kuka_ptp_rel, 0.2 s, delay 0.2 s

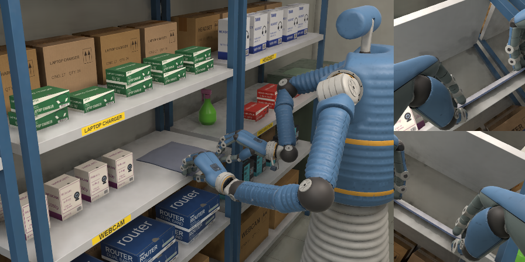R joints 71 -1 53 105 -25 108 -61, 582 161 1011, 80 17 -57, 56 11 82, 11, tips 27 56 198, 37 92 200, 7 92 200, -22 93 194. L joints 152 120 -8 117 -107 23 -26, 582 394 1011, 78 -26 -57, -54 18 -82, 11, tips 27 -56 198, 37 -93 200, 7 -93 200, -22 -91 194. Torso joints 435. Camera -466 1968 1893, 52 -78 -34, -84 -55 -1

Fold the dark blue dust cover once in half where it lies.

R: GRIP(0.0)
R: SET_thumb({thumb_x 0.0, thumb_y -0.3, thumb_z -0.2})
R: SET_index({index_x 0.1, index_y -2.9, index_z -0.6})
R: SET_middle({middle_x -0.1, middle_y -0.3, middle_z -0.3})
R: SET_ring({ring_x 0.0, ring_y -3.3, ring_z 0.1})
L: GRIP(0.0)
L: SET_thumb({thumb_x 0.4, thumb_y -1.1, thumb_z 0.1})
L: SET_index({index_x 0.1, index_y 3.5, index_z 0.1})
L: SET_middle({middle_x -0.1, middle_y 3.6, middle_z 0.0})
L: SET_ring({ring_x 0.0, ring_y 3.5, ring_z -0.1})
